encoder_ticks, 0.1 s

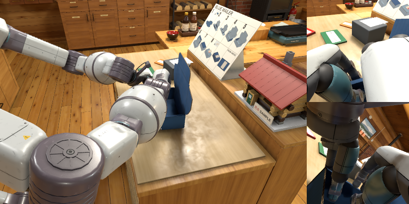R joints 104 40 -90 96 84 -10 -21, 812 57 861, 39 42 -82, 28 79 54, 14, tips 21 41 153, 29 75 154, 6 75 154. L joints 78 26 -59 108 7 -112 138, 778 82 822, 52 -18 -84, -23 -97 7, 5, tips 22 -45 152, 30 -71 154, 6 -71 154. Torso joints 383. Base. Camera 538 -760 1388, 21 79 -57, 96 -26 -1
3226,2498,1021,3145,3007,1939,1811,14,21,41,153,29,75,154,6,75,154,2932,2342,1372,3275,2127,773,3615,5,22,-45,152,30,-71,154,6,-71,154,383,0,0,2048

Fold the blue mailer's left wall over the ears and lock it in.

3225,2493,1015,3137,3015,1935,1800,12,21,40,154,29,68,152,6,79,156,2932,2341,1373,3274,2129,774,3614,6,22,-44,152,30,-72,154,6,-72,154,383,0,0,2048
